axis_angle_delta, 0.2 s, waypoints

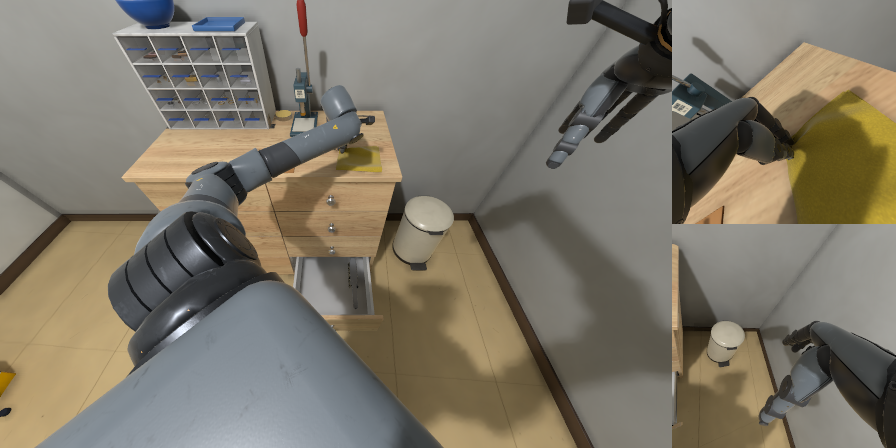R 566 23 1058, 0 0 -100, 100 0 0, 96, tips 17 -13 122, 29 106 124, 6 107 125, -18 107 121. L 616 531 801, 3 3 -100, -71 -70 -4, 0, tips 16 -38 125, 24 -54 126, 6 -52 126, -13 -48 121. Camera 104 53 1244, 44 44 -78, 71 -71 0

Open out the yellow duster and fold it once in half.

right position: 0.0 0.0 0.0
left position: -0.2 -0.1 0.9; rotation: -0.30 0.95 0.00 0.1; gripper: 0.0; thumb: 0.1 -1.3 -0.4; index: -0.1 0.8 -0.3; middle: 0.0 0.5 -0.3; ring: 0.0 0.0 0.0
